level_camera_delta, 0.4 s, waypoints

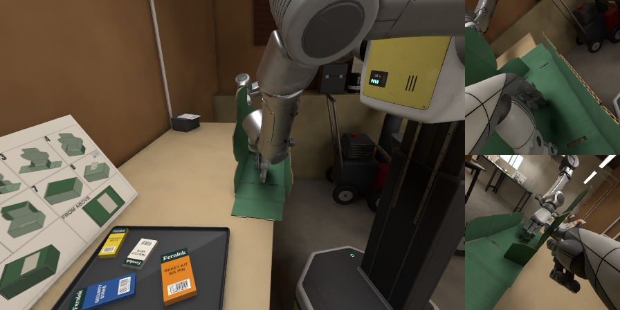R 50 313 974, -3 94 -34, -8 -34 -94, 0, tips 31 105 101, 29 149 111, 6 37 82, -11 34 77. L 91 395 674, -1 100 1, -12 1 -99, 67, tips 12 -9 134, 25 -92 135, 6 -92 136, -11 -93 132. Camera 1263, -2 43 90, 100 4 0

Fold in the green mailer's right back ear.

R497501501500500500500t500500500i499503497m500500500r500500501 L499509499498500499504t500500500m500493502r500500500
